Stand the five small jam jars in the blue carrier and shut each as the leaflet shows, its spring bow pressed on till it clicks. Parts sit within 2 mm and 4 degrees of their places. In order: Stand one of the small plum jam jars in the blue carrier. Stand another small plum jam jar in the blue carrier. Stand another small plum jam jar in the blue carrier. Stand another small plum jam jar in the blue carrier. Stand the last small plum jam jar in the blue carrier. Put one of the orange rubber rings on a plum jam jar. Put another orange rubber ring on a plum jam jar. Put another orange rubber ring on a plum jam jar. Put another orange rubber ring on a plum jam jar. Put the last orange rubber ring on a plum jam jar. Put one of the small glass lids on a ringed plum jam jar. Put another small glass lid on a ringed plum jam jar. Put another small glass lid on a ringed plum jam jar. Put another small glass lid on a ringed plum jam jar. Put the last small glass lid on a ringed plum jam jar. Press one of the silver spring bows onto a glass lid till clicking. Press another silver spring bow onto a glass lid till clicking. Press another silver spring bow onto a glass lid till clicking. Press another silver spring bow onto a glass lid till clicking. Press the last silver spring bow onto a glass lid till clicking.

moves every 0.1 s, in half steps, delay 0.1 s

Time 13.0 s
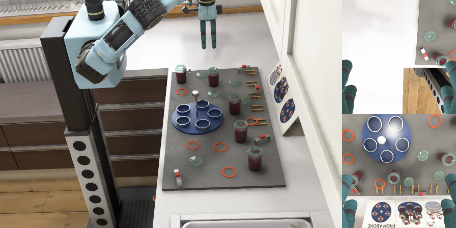C536 R520678608500600500506500600112t519434631i519566631m481566631r481434631e471623549 L512680714500600500494500400112t519566631i519434631m481434631r481566631e439638730

R497540497e501542502 L497540497e502540499
R499556498e504554501 L497556497e502552501
R498562499e504556501 L496562499e501556502
R497558497e504554501 L498556499e502554501
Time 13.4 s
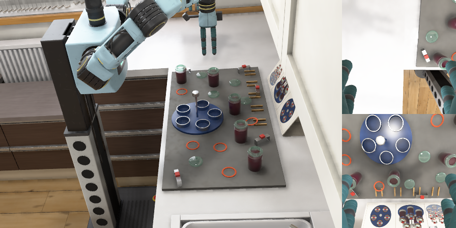C536 R520686608500600500506500600112t519434631i519566631m481566631r481434631e471628549 L512687714500600500494500400112t519566631i519434631m481434631r481566631e439644731

R497550497e502552501 L499550498e502550499
R497546497e501552502 L497544497e502548499
R497536497e499550504 L497536497e503544497
R497522497e499534504
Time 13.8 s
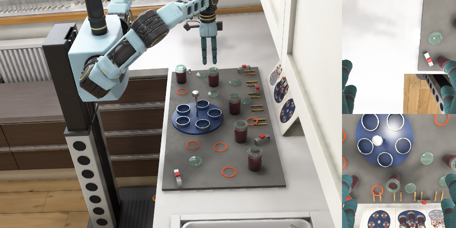C536 R520695608500600500506500600112t519434631i519566631m481566631r481434631e472637548 L512696714500600500494500400112t519566631i519434631m481434631r481566631e439653731

hold
hold
hold
hold
L497500497 B501504499
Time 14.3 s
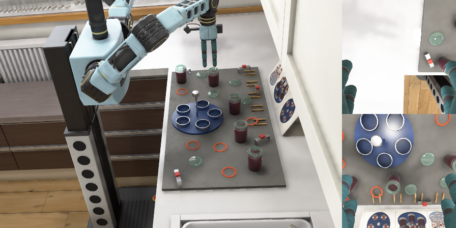C536 R520697608500600500506500600112t519434631i519566631m481566631r481434631e471641549 L512698714500600500494500400112t519566631i519434631m481434631r481566631e439657730

B501509499
B501509499
hold
R496498499
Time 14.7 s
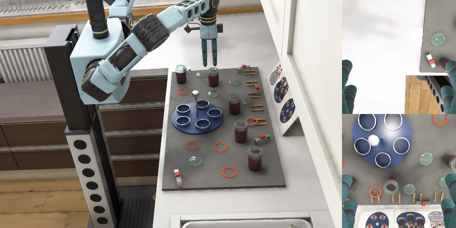C536 R521697610500600500506500600112t519434631i519566631m481566631r481434631e472641551 L513698716500600500494500400112t519566631i519434631m481434631r481566631e439657733

hold
hold
hold
hold
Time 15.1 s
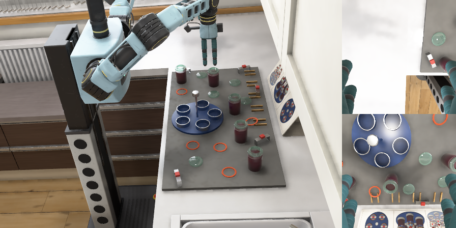C536 R521697610500600500506500600112t519434631i519566631m481566631r481434631e472641551 L513698716500600500494500400112t519566631i519434631m481434631r481566631e440657733

hold
L498500499502502499500
L501504498505508495500
L508512502510520492500
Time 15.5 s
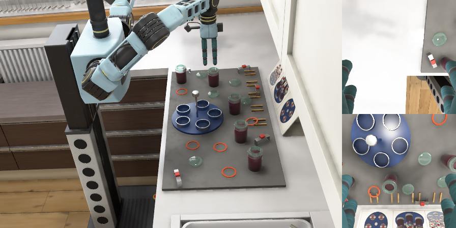C536 R521697611500600500506500600112t519434631i519566631m481566631r481434631e472641551 L513698717500600500494500400112t519566631i519434631m481434631r481566631e439657733

L514524510516532488500e497504503
L523534516523546485500e493502502
L528540518530560481500e490506506
L533544515537578479500e488512507
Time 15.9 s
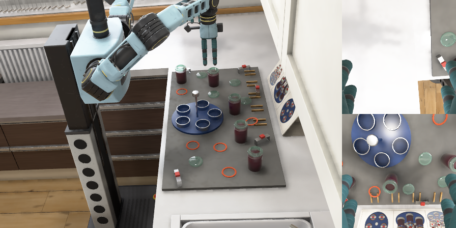C536 R521697610500600500506500600112t519434631i519566631m481566631r481434631e472641551 L516702719507599508477509403112t519566631i519434631m481434631r481566631e439657734

L540546507544594477500e487516509
L545548495552610477500e485518510
L548544476560628477500e485520510
L551536450571642476500e484524512
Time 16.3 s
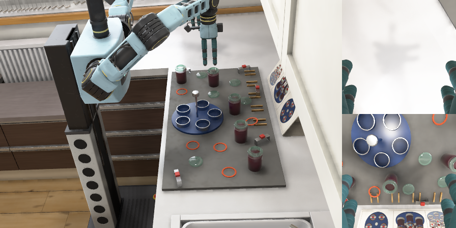C536 R521697610500600500506500600112t519434631i519566631m481566631r481434631e472641551 L524711721528593524435536433112t519566631i519434631m481434631r481566631e437660735

L554520421581656470500
L557494395591664460500e480528513
L557456372603668447500e480530511
L550418354616666430500e480532511
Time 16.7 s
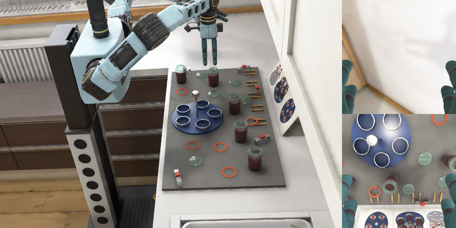C536 R521697611500600500506500600112t519434631i519566631m481566631r481434631e472641551 L535715710564573521424559528112t519566631i519434631m481434631r481566631e434664737

L530390336632664411500e480534511
L493384318644660396500e482536512
L443398302655656380500e484542512
L391424297652652365500
